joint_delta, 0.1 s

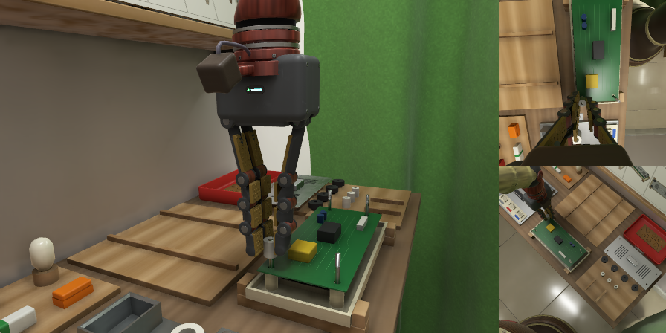R joints 9 24 33 83 0 40 119, 626 -95 902, 0 0 -100, -79 62 0, 12. Torso joints 255. Camera 705 248 1056, -16 -96 -22, -98 18 -3

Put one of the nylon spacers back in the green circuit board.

R500504502499500494500496
